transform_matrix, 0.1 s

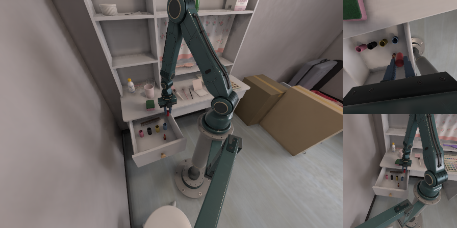R 301 -71 222, 0 0 -100, -70 -71 0, 21. Camera 53 426 774, 28 -64 -72, -91 -41 0
matrix: 0.710 -0.704 -0.002 0.301 -0.704 -0.710 -0.002 -0.071 0.000 0.003 -1.000 0.222; gripper: 0.021

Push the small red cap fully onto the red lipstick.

matrix: 0.711 -0.703 -0.002 0.296 -0.703 -0.711 0.003 -0.016 -0.004 -0.001 -1.000 0.208; gripper: 0.000
